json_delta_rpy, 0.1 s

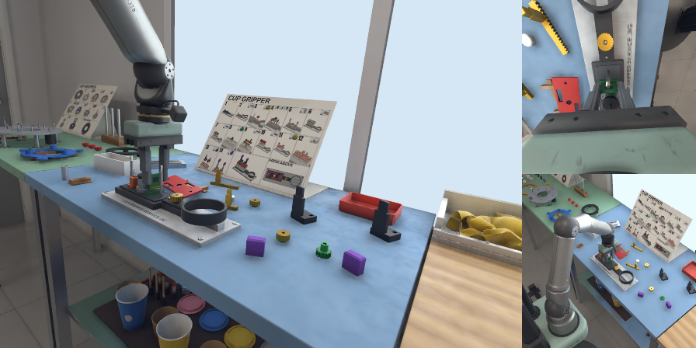R 463 163 68, 0 0 -100, -100 -2 0, 31. Base. Camera 116 -368 246, 79 56 -25, 59 -80 8

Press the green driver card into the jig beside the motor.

{"arm": {"position": {"x": -0.1, "y": 0.2, "z": -2.1}, "rotation": {"roll": 0.0, "pitch": 0.0, "yaw": -0.3}, "grip": 0.00}}
